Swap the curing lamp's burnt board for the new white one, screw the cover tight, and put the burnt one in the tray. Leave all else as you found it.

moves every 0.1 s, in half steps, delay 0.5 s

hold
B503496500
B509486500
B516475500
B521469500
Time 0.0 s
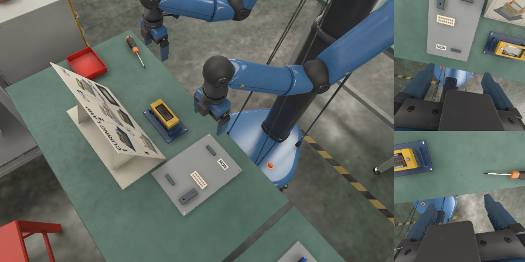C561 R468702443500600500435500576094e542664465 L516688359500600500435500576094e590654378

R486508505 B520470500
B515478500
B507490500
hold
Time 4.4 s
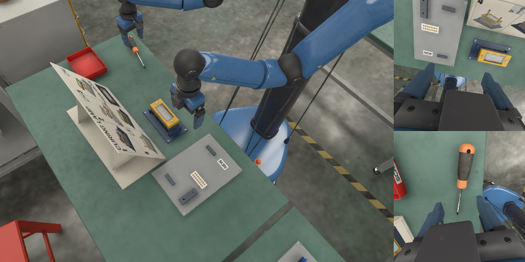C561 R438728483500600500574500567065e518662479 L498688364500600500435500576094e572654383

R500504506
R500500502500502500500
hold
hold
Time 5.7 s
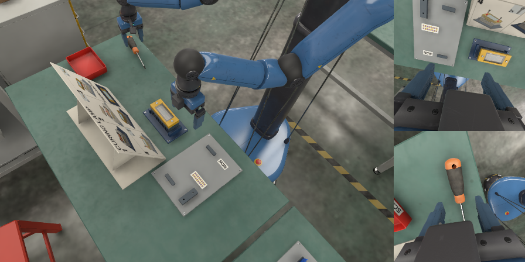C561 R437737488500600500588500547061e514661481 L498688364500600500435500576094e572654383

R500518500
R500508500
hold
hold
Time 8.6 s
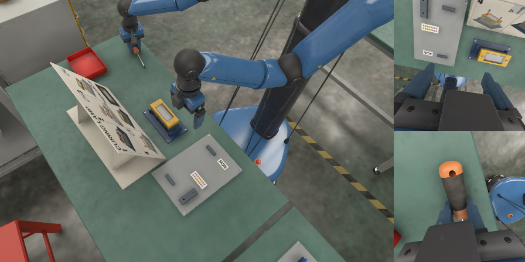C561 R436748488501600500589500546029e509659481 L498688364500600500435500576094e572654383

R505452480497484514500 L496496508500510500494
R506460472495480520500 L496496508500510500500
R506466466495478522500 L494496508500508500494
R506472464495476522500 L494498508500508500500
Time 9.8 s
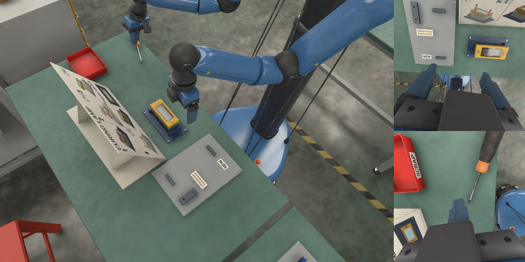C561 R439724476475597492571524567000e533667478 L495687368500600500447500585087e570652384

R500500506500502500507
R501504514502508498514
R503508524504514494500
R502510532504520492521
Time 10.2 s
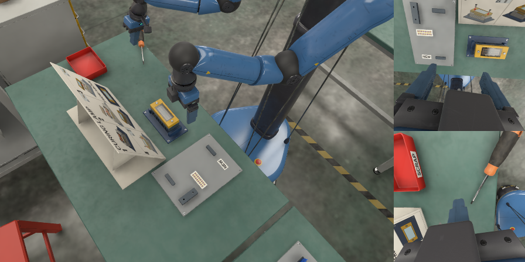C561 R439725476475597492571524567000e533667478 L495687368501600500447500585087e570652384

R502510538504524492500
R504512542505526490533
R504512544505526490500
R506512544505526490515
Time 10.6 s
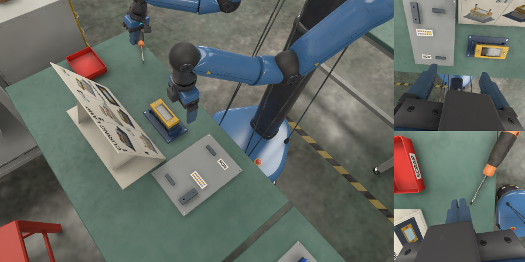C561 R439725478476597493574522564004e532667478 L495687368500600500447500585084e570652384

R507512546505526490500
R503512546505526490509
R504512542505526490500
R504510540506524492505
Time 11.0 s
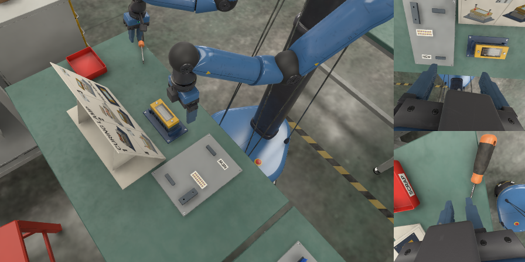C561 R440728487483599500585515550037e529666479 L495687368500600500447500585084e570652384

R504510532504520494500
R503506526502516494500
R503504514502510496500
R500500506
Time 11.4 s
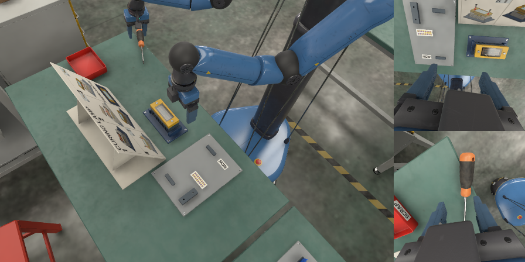C561 R441731497492599507595506532057e524664481 L495687368500600500447500585084e570652384

hold
hold
hold
hold
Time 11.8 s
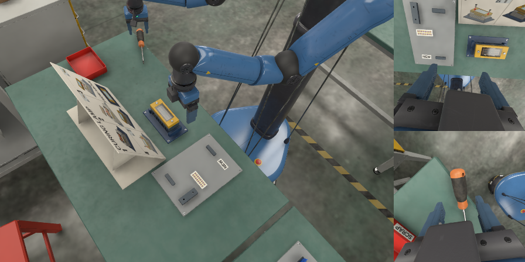C561 R441733503498600510598500518062e520663483 L495687368500600500447500585084e570652384

hold
R502500498
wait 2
R500502500
R500508500
R500514502
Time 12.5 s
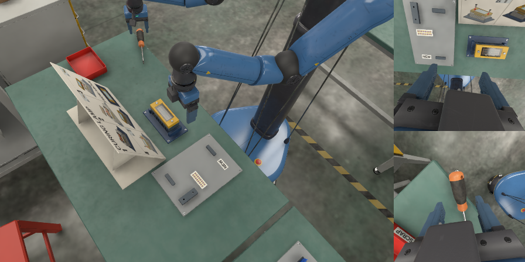C561 R442733503498599510598500517062e520663483 L495687368501600500447500585084e570652384

R500522502
R500532502
R500534504
R500532504
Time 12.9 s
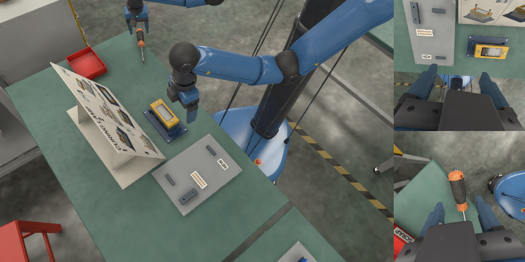C561 R442734503498599510598500518062e520663483 L495687368500600500447500585084e570652384

R500532502
R500532500
R500526500
R500518502
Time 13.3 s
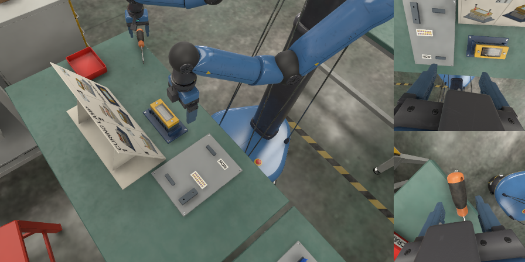C561 R442740504498599510598500517062e519663483 L495687368500600500447500585084e570652384

R502508502
hold
hold
R500500500500500500494
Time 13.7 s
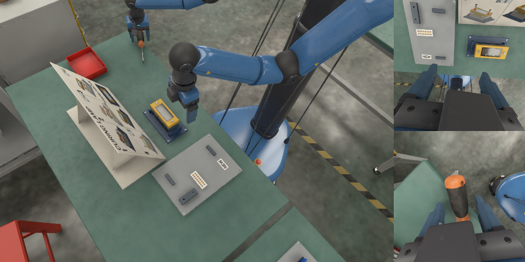C561 R441747504498599510598500517062e516662484 L495687368500600500447500585084e570652384

hold
hold
hold
hold
hold
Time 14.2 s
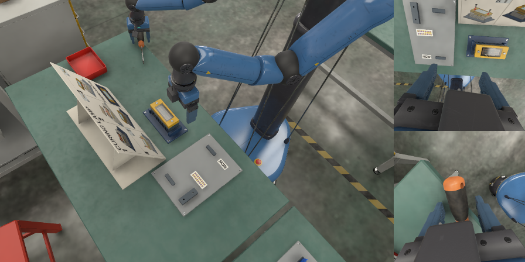C561 R442748504498599510598500517062e516661484 L495687368500600500447500585084e570652384

hold
R500498500500500500494
R500498500500500500494
R500500500500500500494
R502500500500500500494
R500498500500500500494
R500500500500500500494
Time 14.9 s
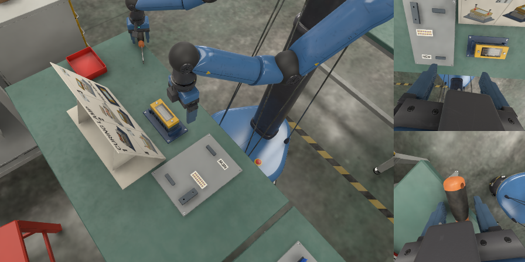C561 R442748504498599510598500517053e516661484 L495687368500600500447500585084e570652384

R500500500500500500494
R502500500500500500494
R500498500500500500494
hold
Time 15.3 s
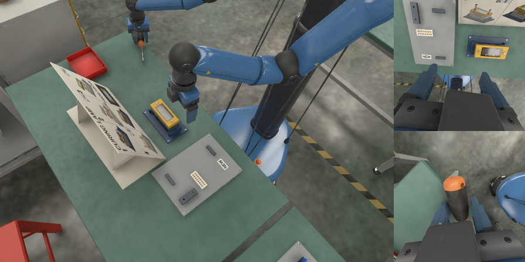C561 R442748504498599510598500517041e516661484 L495687368501600500447500585084e570652384

hold
R502500500500500500494
hold
R500498500
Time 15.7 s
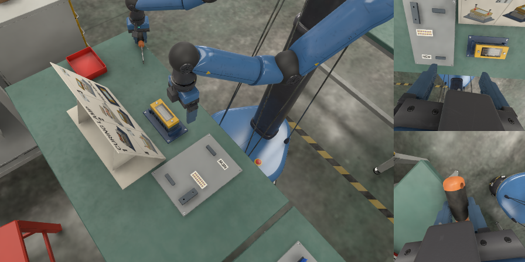C561 R442748504498599510598500517033e516661484 L495687368501600500447500585084e570652384

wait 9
R500496500
R500490498
R500484496
R498480494
R495480490
R493480484
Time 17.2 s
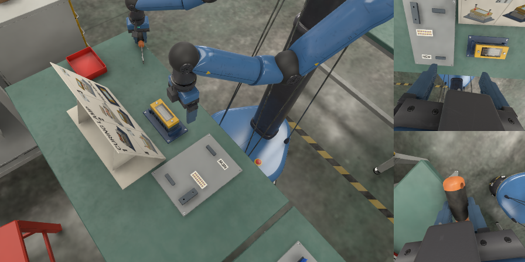C561 R441748504498599510598500517033e516661484 L495687368501600500447500585084e570652384

R493484482
R493486480
R493486480
R493486480
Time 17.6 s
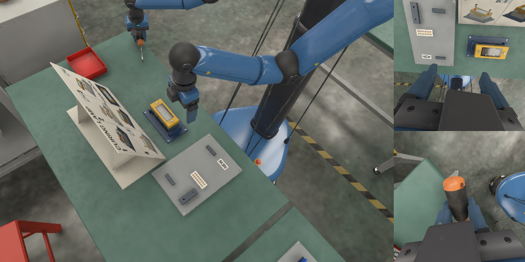C561 R441744503498599510598500517033e517662483 L495687368501600500447500585084e570652384

R493486480
R493488482
R493490486
R495492490
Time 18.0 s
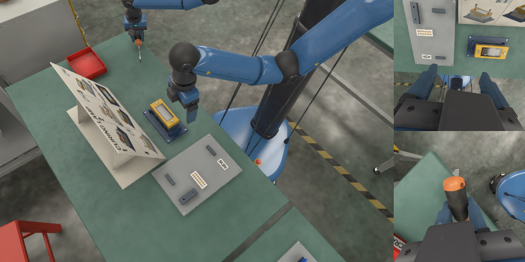C561 R439741499498599510598500517033e517662482 L495687368501600500447500585084e570652384

hold
R500498498
hold
hold
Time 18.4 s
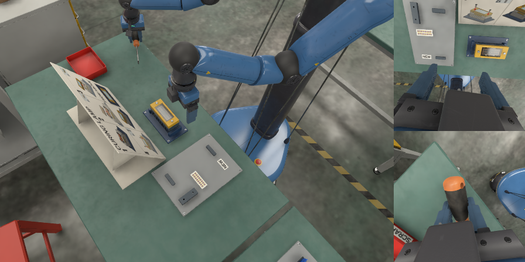C561 R438739495498599510598500518033e516662481 L495687368501600500447500585084e570652384

R500494496500494504500 L498498504500502500500
R499490490500490508500 L496498506500504500500
R501488484499488512500 L497498510500508500500
R499484480499484516500 L495498512500510500497
R499480476499480518500 L493498514500512500500
R499478476499478518500 L491498517500512500500
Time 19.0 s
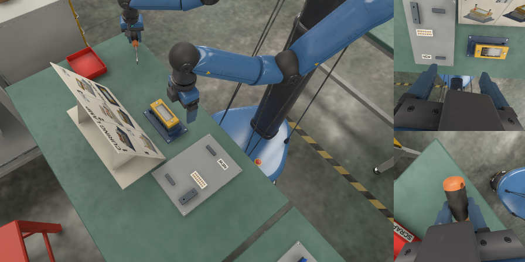C561 R437738494498599510598500518033e516662480 L495687368501600500447500585084e570652384

R499478476499480518500 L491498517500512500500
R499480476499480520500 L491498517500512500500
R499480474499478520500 L491498517500512502500
R501478474499478520500 L491498517500512502497
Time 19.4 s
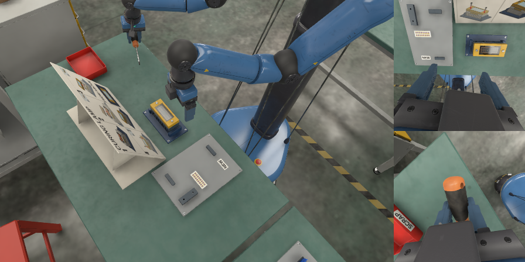C561 R437735490487599509595510529033e525665479 L494687370501600500453501588084e569652385

R501478476499478520500 L491498517500512500500
R499478476499480518500 L489498517500512500500
R499478474497480518500 L489498517500512500500
R496478472497478520500 L489496517500512500500
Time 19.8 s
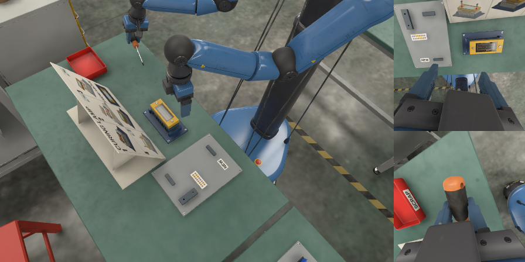C561 R437731485471596505587524544033e534667478 L492687374501600500462501592081e567651387

R498478472499478520500 L491498517500512500500
R500476472499480520500 L491498517500512500497
R500476472499480520500 L491498517500512500500
R500476472499478518500 L491498517500512500496
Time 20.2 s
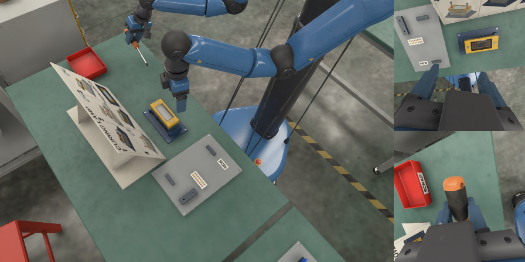C561 R436726479457590499574536557033e542668477 L489686378500600500470501596078e565650388

R500476472499478518500 L491498517500512500500
R501476474497478520500 L489498517500512500500
R503476474497478520500 L491498517500512500500
R502476472499480520500 L491498517500512500500
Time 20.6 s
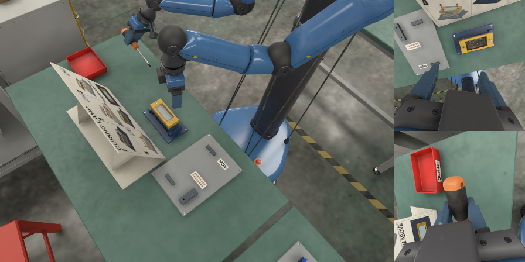C561 R436721473445583490558547567033e549668477 L487686381500600499479501598078e563648390

R502478472499480520500 L491498517502512500500
R502478472499478518500 L491496517502512502497
R502478472499478518500 L491496517500512502500
R505480474499478520500 L489498517500512500500
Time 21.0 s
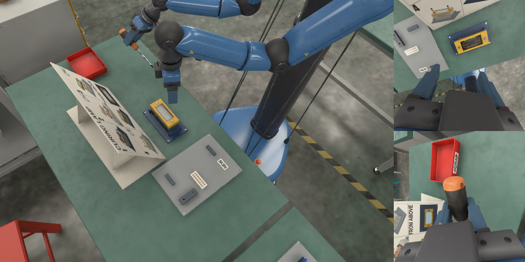C561 R436716467436574479538554575033e554668477 L485686385501600499489501599074e562647391

R507482474497478520500 L491498517500512500500
R509482475497480520500 L491498517500512500497
R511484473499480518500 L491498515500512500500
R513486473499478518500 L491498515500512500500
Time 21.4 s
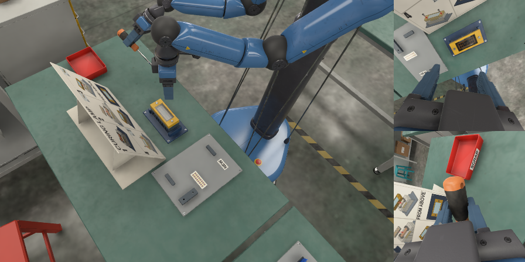C561 R436711460430564468517559579033e558668477 L483685389500600500498500600074e560646393

R513488473499478520500 L491498517500512500500
R513488473499478520500 L493498516500512500500
R513486475499478518500 L493498516500510500500
R513484475499478518500 L491498517500512500497
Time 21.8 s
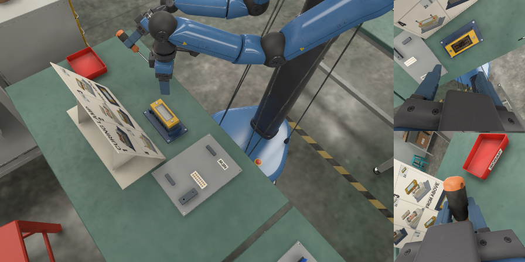C561 R438707455427552456495560580033e560668477 L480685392500600500507500600069e558644394

R513484473499478520500 L491498517500512500500
R513486473497478520500 L491496515500512502500
R513486475497478520500 L491498515500512502496
R513486475499478518500 L491498517500512500500
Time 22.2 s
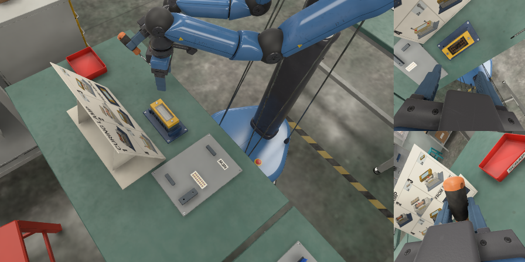C561 R441704449429542443473558577033e561668476 L478685396500600500517500599069e556642396

R513486475499480518500 L491498519500512500500
R513486475499480520500 L491498519500512500500
R515486475499478520500 L491498517500512500500
R517488475499478518500 L491498515500512500497
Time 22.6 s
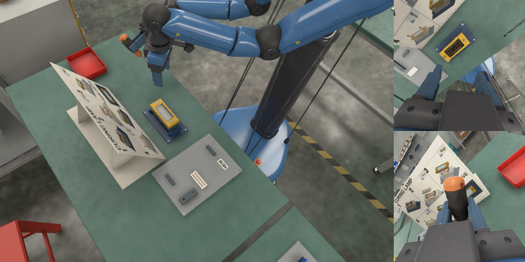C561 R443701443434530431452554570033e560668476 L476684399500600500526500597065e555641397

R515488475499478518500 L491500515500512500500
R515486475499478520500 L491500517500512500500
R515486475499478520500 L491498519500512500500
R515488475499478518500 L491498519500512500500
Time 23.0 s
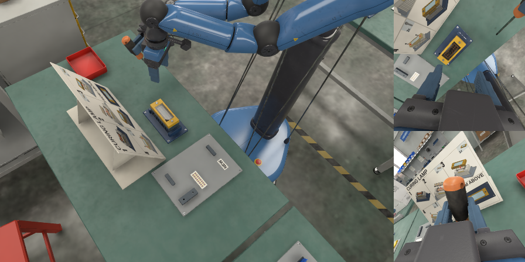C561 R446698437442520421435545560033e557668477 L474684403500600500535500594065e553638399

R513488475499478518500 L491498517500512500500
R515488477499478518500 L491498517500512500497
R517486477499480520500 L491498517502512500500
R517488477499480520500 L491498517502512502496
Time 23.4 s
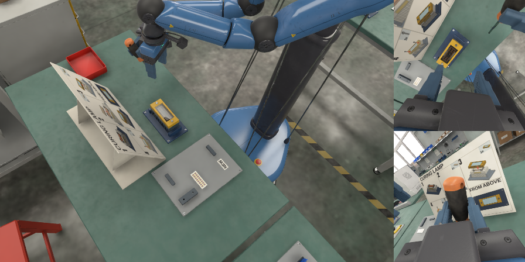C561 R449696432453512412419535548033e553668477 L472684407500600499543500590062e551636401

R517488477499478518500 L491496517500512502500
R515486479499478518500 L491498517500512500500
R515488481499480518500 L491498515500510500500
R513490481499482516500 L491498513500510500500
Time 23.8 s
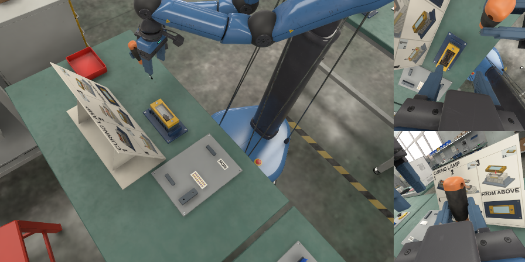C561 R452693427467506406409523533033e548668477 L470684411501600500551500586062e549633403

R511494483499486512500 L495498510500508500500
R507494490501490510500 L496496508500506500500
R506496496500494506500 L498498506
L500498502
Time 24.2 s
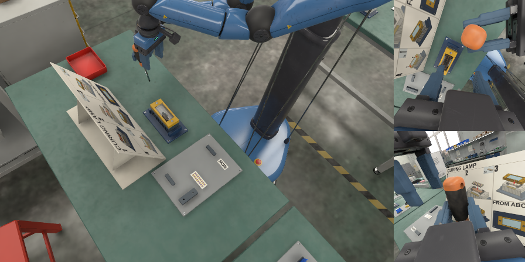C561 R456690422482501402402509518033e543668477 L468684414500600500559500581058e547630405

hold
hold
R504498498
R512498493
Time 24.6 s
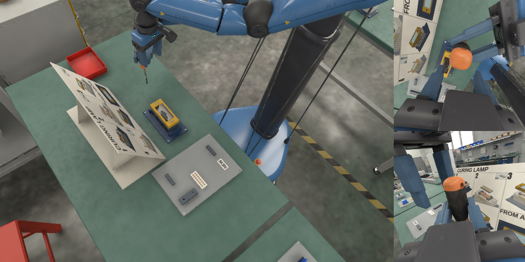C561 R458689419492500400400500508033e540668477 L466683416500600500563500577058e545628406

R519498487
R523496483
R527494482498500500500
R525494485
